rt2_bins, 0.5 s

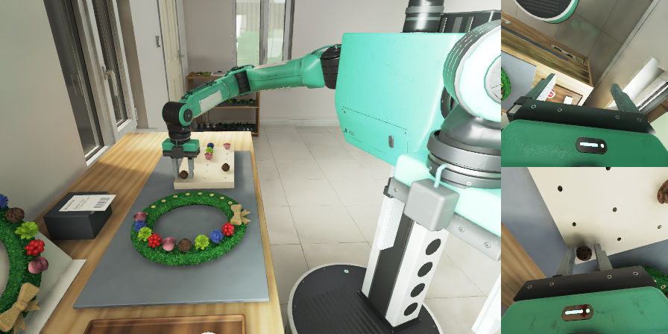R 583 -336 49, 0 0 -100, -90 45 0, 39. L 417 401 253, 0 0 -100, 0 100 0, 110. Base. Camera 676 544 485, -32 -84 -43, -94 35 1

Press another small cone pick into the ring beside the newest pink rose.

0 128 129 128 128 128 128 164 128 128 128 128 128 128 0 128 128 128
